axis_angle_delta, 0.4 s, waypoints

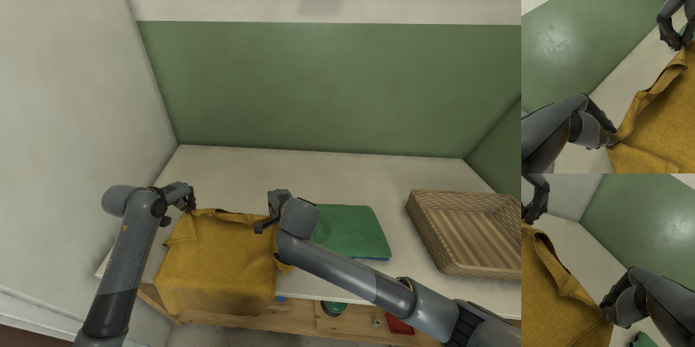R 514 3 862, 17 5 -99, 95 27 17, 0, tips 15 39 124, 24 50 125, 6 51 125, -13 48 121. L 512 279 861, 16 -5 -99, -93 33 -17, 0, tips 15 -40 125, 24 -54 126, 6 -52 126, -13 -47 121. Base. Head 6 43. Camera 133 8 1391, 73 7 -68, 10 -99 0

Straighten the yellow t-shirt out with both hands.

right position: 0.0 0.0 0.0; gripper: 0.0; thumb: 0.6 3.1 -1.4; index: -0.2 -1.9 -0.9; middle: 0.0 -0.9 -0.5; ring: 0.0 0.1 0.0
left position: 0.0 0.0 0.0; thumb: 0.6 -3.5 -1.6; index: -0.2 2.1 -0.9; middle: 0.0 1.2 -0.6; ring: -0.1 -0.1 0.0
base: 0.0 0.0 0.0
head: 0.1 0.1
